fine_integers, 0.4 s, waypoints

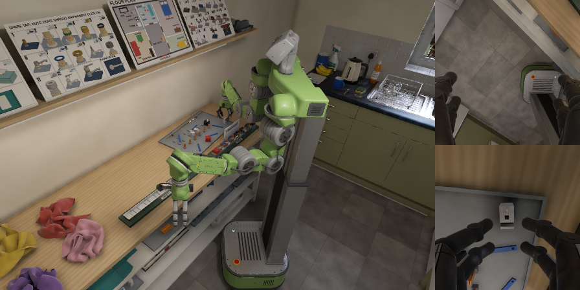R 224 -659 928, 0 0 -100, -90 44 0, 37, tips 18 -26 147, 18 27 147, -18 25 147, -18 -26 147. L 480 421 1147, 0 0 -100, 0 -100 0, 126, tips 18 74 147, 18 -74 147, -18 -74 147, -18 74 147. Base. Camera 411 1206 2068, -6 -80 -60, -100 4 5
22411,-65896,92815,16588,-26672,19,3657,1825,-2598,14660,1842,2659,14679,-1842,2544,14662,-1842,-2616,14684,47999,42096,114667,-31402,2,25,12610,1842,7399,14658,1842,-7408,14654,-1842,-7408,14654,-1842,7406,14655,0,0,0

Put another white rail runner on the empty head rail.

22440,-65956,89524,16579,-26646,42,3641,1824,-2603,14658,1842,2633,14672,-1842,2573,14669,-1842,-2624,14679,48013,42085,114664,-31407,2,10,12610,1842,7399,14658,1842,-7408,14654,-1842,-7408,14654,-1842,7406,14654,-2,6,2
